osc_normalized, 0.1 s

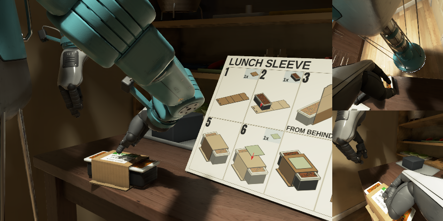R 309 140 73, -61 20 -77, 32 95 0, 0, tips 21 44 80, 17 51 125, 6 44 74. L 221 233 150, 17 37 -92, 19 90 39, 6, tips 15 -31 125, 16 -61 125, 6 -44 74. Base. Camera 237 -647 310, 21 96 -19, 98 -22 -1

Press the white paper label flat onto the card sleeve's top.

[0.002, -0.006, -0.024, 0.000, 0.000, 0.000, 1.00, 0.000, 0.000, 0.000, 0.000, 0.000, 0.000, 0.000, 0.000, 0.000, -0.002, -0.001, 0.003, 0.000, 0.000, 0.000, 0.87, 0.000, 0.000, 0.000, 0.000, 0.000, 0.000, 0.000, 0.000, 0.000, 0.000, 0.000, 0.000]
